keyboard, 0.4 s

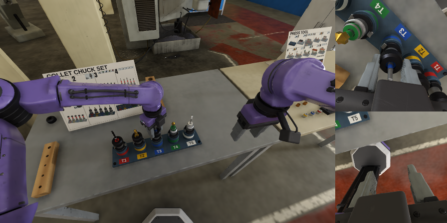R 247 367 228, 0 100 1, 98 0 19, 59. L -53 489 320, 1 100 -1, -66 0 -75, 41. Base. Head 0 49. Camera 1471, 0 75 66, 100 0 0

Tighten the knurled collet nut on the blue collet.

L> d1 e35 x4
